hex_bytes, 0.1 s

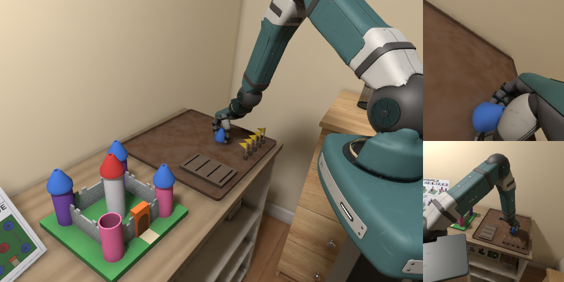R 85 533 941, 2 100 1, -47 0 88, 48, tips 15 15 124, 21 78 125, 4 77 125. Base. Camera 557, 4 51 86, 100 -9 0

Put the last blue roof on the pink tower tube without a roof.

8008027F48008008008298008008008008008008007EE800800800800
